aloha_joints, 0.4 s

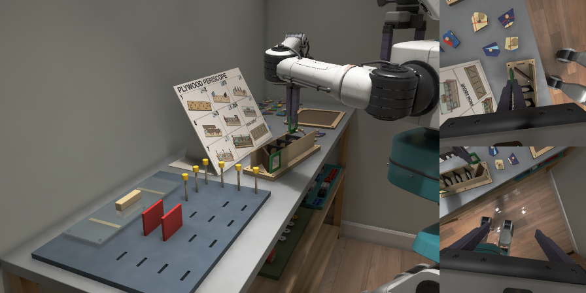R joints 112 40 -69 111 -59 115 -99, 336 -163 295, 0 0 -100, 0 -100 0, 128. L joints 94 11 -86 61 -89 96 -16, 565 65 113, 0 0 -100, -92 -40 0, 5. Torso joints 251. Base. Camera -465 907 483, 83 -45 -34, -48 -88 -2
[1.646, 0.191, -1.504, 1.058, -1.547, 1.678, -0.286, 0.04, 1.962, 0.693, -1.198, 1.929, -1.023, 2.008, -1.722, 1.00, 0.251, 0.000, 0.000, 0.000]

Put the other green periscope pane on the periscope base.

[1.582, 0.213, -1.531, 1.104, -1.582, 1.611, -0.265, 0.00, 1.962, 0.693, -1.198, 1.929, -1.023, 2.008, -1.722, 1.00, 0.251, 0.000, 0.000, 0.000]
